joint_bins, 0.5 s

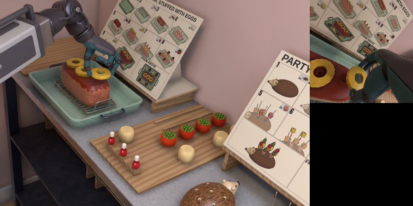R joints -27 101 25 -24 -72 36, 603 213 142, 0 -5 -100, 99 -15 0, 56, tips 15 10 122, 24 81 123, 6 82 123, -8 28 64, -17 31 56. Torso joints 605. Base. Camera 82 -802 731, 51 69 -52, 84 -53 12

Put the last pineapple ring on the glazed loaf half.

121 122 128 123 131 137 114 128 127 128 128 128 128 129 129 128 128 128 128 128 128 128 128 128 128 128
